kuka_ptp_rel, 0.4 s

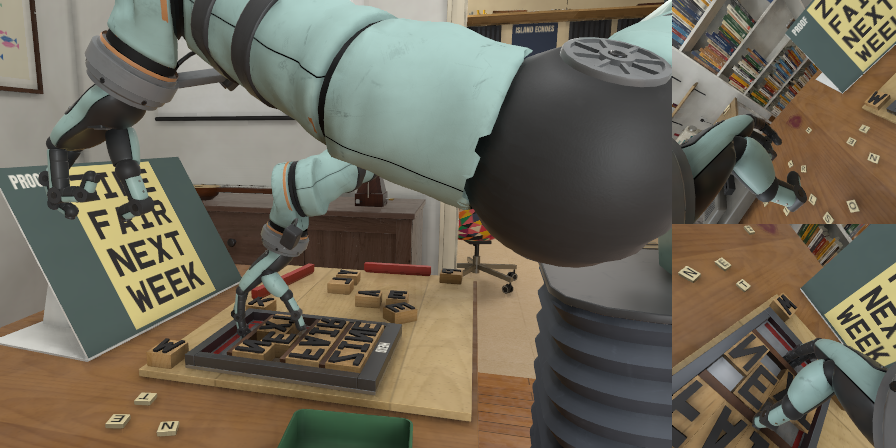R joints 86 6 -83 53 86 -79 93, 542 90 45, -29 0 -96, 96 0 -29, 72, tips 12 -3 104, 18 82 105, 3 82 105. L joints 44 63 -13 97 86 -98 55, 571 373 241, 0 0 -100, -100 0 0, 27, tips 13 -12 90, 13 -67 92, 5 -37 62. Torso joints 236. Base. Camera 261 720 313, 28 -94 -17, -96 -29 0

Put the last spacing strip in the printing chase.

R: PTP_REL {A1 -0.10, A2 1.09, A3 -0.43, A4 3.36, A5 -0.34, A6 -0.93, A7 2.68}
R: GRIP(72.2)
L: GRIP(27.9)
